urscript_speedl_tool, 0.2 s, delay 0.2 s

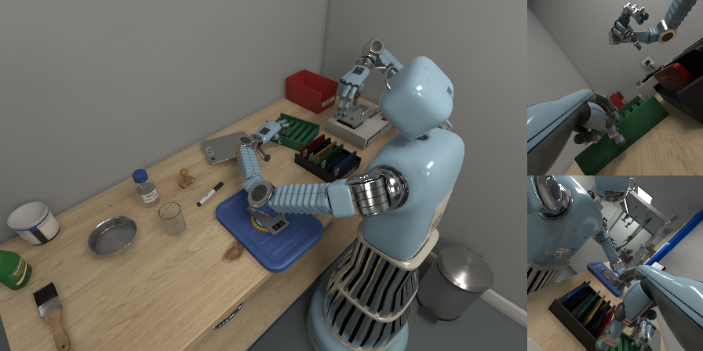R 323 621 1043, -9 99 -11, -59 -14 -80, 108, tips 16 23 127, 26 156 127, 7 155 127, -9 63 71, -21 60 63. L 64 792 1078, 32 87 38, -55 50 -68, 31, tips 16 -66 126, 25 -113 127, 7 -113 127, -9 -63 72, -20 -61 63. Camera 1736, -2 69 73, 100 2 0

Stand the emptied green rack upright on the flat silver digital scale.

speedl(in_tool([0.000, 0.000, 0.000, 0.00, 0.00, 0.00]), a=5) # right
rq_move(0) # right
set_thumb([0.000, 0.000, 0.000]) # right
set_index([0.000, 0.000, 0.000]) # right
set_middle([0.000, 0.000, 0.000]) # right
set_ring([0.000, 0.000, 0.000]) # right
set_little([0.000, 0.000, 0.000]) # right
speedl(in_tool([-0.002, 0.001, 0.003, 0.00, 0.00, 0.00]), a=5) # left
rq_move(206) # left
set_thumb([0.000, -0.020, -0.002]) # left
set_index([0.000, 0.013, 0.000]) # left
set_middle([0.000, 0.012, 0.000]) # left
set_ring([0.000, 0.000, 0.000]) # left
set_little([0.000, 0.000, 0.000]) # left
